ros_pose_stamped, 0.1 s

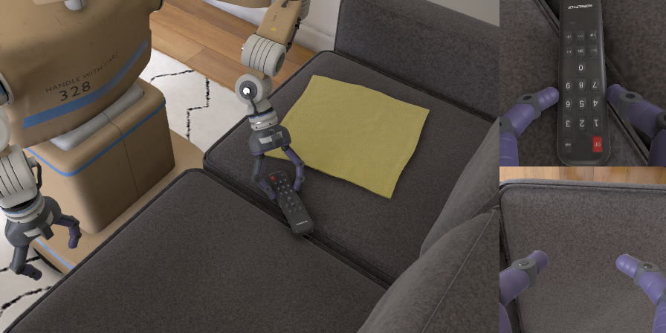R 398 -337 137, 0 0 -100, 0 100 0, 62, tips 0 -40 146, 0 39 147. L 577 114 19, 57 -27 -78, -50 -86 -6, 42, tips 0 29 146, 0 -29 147. Camera 972 -488 942, -41 50 -76, 78 62 -1
right_pose: {position: {x: 0.3982, y: -0.3371, z: 0.1370}, orientation: {x: -0.001, y: 1.000, z: 0.001, w: 0.001}}
right_gripper: {position: 0.0616}
right_thumb: {thumb_x: 0.0000, thumb_y: -0.0396, thumb_z: 0.1461}
right_index: {index_x: 0.0000, index_y: 0.0386, index_z: 0.1465}
left_pose: {position: {x: 0.5770, y: 0.1139, z: 0.0186}, orientation: {x: 0.907, y: -0.255, z: 0.329, w: 0.057}}
left_gripper: {position: 0.0419}
left_thumb: {thumb_x: 0.0000, thumb_y: 0.0292, thumb_z: 0.1464}
left_index: {index_x: 0.0000, index_y: -0.0293, index_z: 0.1469}

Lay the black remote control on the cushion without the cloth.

right_pose: {position: {x: 0.3982, y: -0.3372, z: 0.1369}, orientation: {x: -0.001, y: 1.000, z: 0.001, w: 0.001}}
right_gripper: {position: 0.0618}
right_thumb: {thumb_x: 0.0000, thumb_y: -0.0392, thumb_z: 0.1458}
right_index: {index_x: 0.0000, index_y: 0.0389, index_z: 0.1465}
left_pose: {position: {x: 0.5769, y: 0.1126, z: 0.0257}, orientation: {x: 0.907, y: -0.255, z: 0.330, w: 0.057}}
left_gripper: {position: 0.0239}
left_thumb: {thumb_x: 0.0000, thumb_y: 0.0032, thumb_z: 0.1364}
left_index: {index_x: 0.0000, index_y: 0.0067, index_z: 0.1319}
